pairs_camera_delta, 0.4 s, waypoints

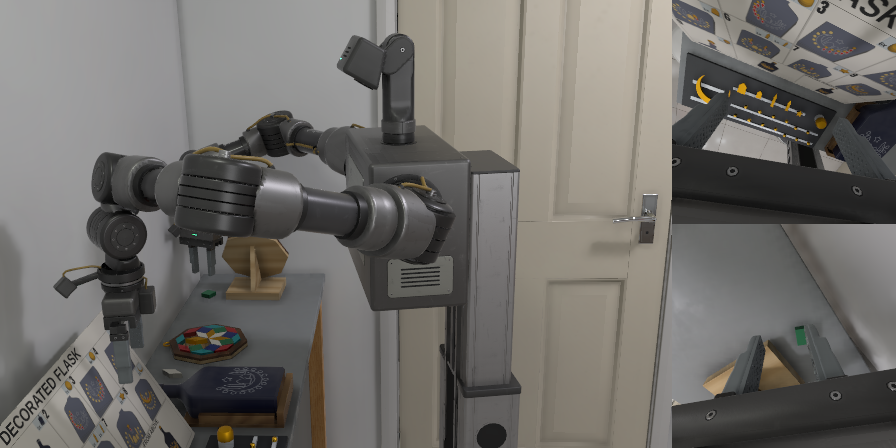R -359 124 2069, 3 96 29, -89 -11 44, 43. L -322 210 1201, 3 96 29, -10 -29 95, 110. Base. Camera 814, -3 -96 -29

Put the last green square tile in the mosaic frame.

R: position x=-1 y=+54 z=+69 rotation rx=+0.1 ry=+2.3 rz=+0.7 | L: position x=+0 y=+0 z=+0 | base forward=+0 left=+0 turn_left=+0.0
